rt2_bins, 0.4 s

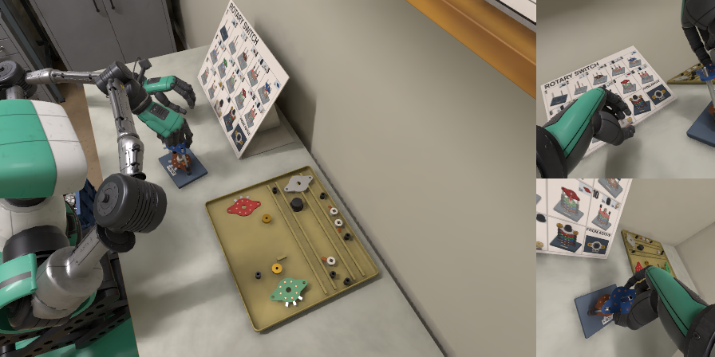R 493 66 116, -2 0 -100, 76 -65 -2, 33, tips 15 13 124, 15 79 125, 6 45 63, -10 43 55, -22 42 51. L 569 224 78, 50 -43 -75, -75 22 -63, 20, tips 15 -30 124, 21 -64 125, 4 -65 125, -12 -65 122, -27 -67 109. Base. Camera 432 -577 806, 27 51 -82, 89 -45 2

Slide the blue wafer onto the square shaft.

0 128 128 128 128 128 128 156 128 120 129 128 136 129 128 128 128 128 128 128 128 128 128 128 128 128 128 128 128 202 128 128 128 128 128 128 128 128 128 128 128 128 128 128 128 128 128 128
